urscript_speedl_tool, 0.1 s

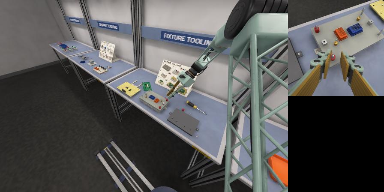R 244 621 683, -57 82 -11, -22 -2 97, 27. Camera 1590, 0 68 73, 100 0 0

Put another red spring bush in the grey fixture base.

speedl(in_tool([0.009, 0.071, -0.011, 0.36, -0.89, -0.83]), a=5)
rq_move(212)
